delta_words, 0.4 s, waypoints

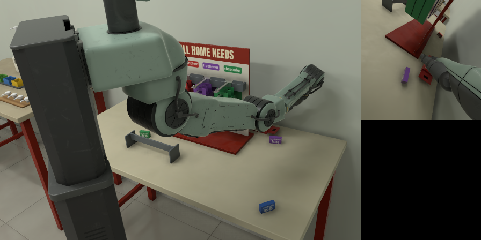R 375 726 1192, 15 98 -12, -76 19 63, 34, tips 69 124 89, 35 171 116, 6 182 124, -22 173 116. Base. Camera 1522, -4 47 88, 100 9 0

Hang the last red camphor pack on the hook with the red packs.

R right 26 up 3 near 19 tipnear 4 tipright 4 close 14t499500500i500500500m500490510r500501500 B500500500
